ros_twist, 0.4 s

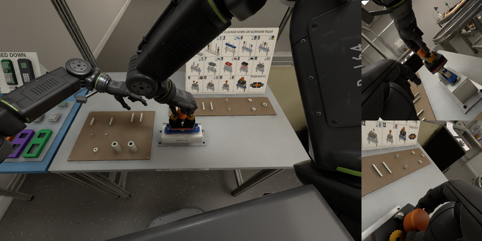R 426 -90 161, 0 0 -100, 6 -100 0, 27, tips 12 19 104, 20 58 105, 5 58 105, -9 36 47, -18 35 43. L 518 63 133, -15 -40 -90, 32 84 -43, 46, tips 12 1 103, 13 -79 103, 5 -36 62, -8 -33 55, -18 -32 50. Base. Head -13 53. Camera 126 -14 535, 58 -14 -80, -23 -97 0

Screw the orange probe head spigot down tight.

right_twist: {linear: {x: 0.000, y: 0.001, z: 0.000}, angular: {x: -0.01, y: -0.01, z: -0.58}}
right_gripper: {position: 0.012}
right_thumb: {thumb_x: 0.000, thumb_y: -0.007, thumb_z: 0.004}
right_index: {index_x: 0.000, index_y: 0.000, index_z: 0.000}
right_middle: {middle_x: 0.000, middle_y: 0.000, middle_z: 0.000}
right_ring: {ring_x: 0.000, ring_y: 0.000, ring_z: 0.000}
right_little: {little_x: 0.000, little_y: 0.000, little_z: 0.000}
left_twist: {linear: {x: 0.000, y: 0.000, z: 0.000}, angular: {x: 0.00, y: 0.00, z: 0.00}}
left_gripper: {position: 0.046}
left_thumb: {thumb_x: 0.000, thumb_y: 0.000, thumb_z: 0.000}
left_index: {index_x: 0.000, index_y: 0.000, index_z: 0.000}
left_middle: {middle_x: 0.000, middle_y: 0.000, middle_z: 0.000}
left_ring: {ring_x: 0.000, ring_y: 0.000, ring_z: 0.000}
left_little: {little_x: 0.000, little_y: 0.000, little_z: 0.000}
cmd_vel: {linear: {x: 0.000, y: 0.000}, angular: {z: 0.000}}
head: {pan: 0.00, tilt: 0.00}
